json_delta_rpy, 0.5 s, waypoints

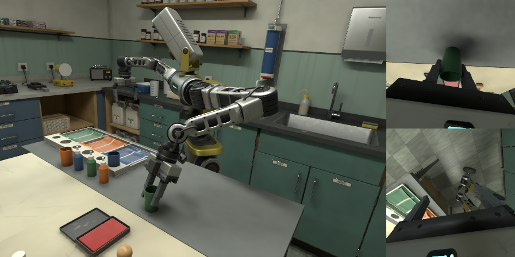R 330 -290 162, -4 8 -100, -91 -41 0, 109. L 295 528 40, 39 17 -91, -41 91 0, 43. Base. Camera 380 1145 466, -30 -90 -31, -95 29 7

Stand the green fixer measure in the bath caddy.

{"right": {"position": {"x": -0.1, "y": 0.1, "z": -0.1}, "rotation": {"roll": 0.4, "pitch": -0.5, "yaw": 0.3}}, "left": {"position": {"x": 2.8, "y": -9.5, "z": 37.5}, "rotation": {"roll": -0.2, "pitch": 0.0, "yaw": -0.4}, "grip": 0.34}, "base": {"forward": 0.2, "left": 0.0, "turn_left": 0.0}}
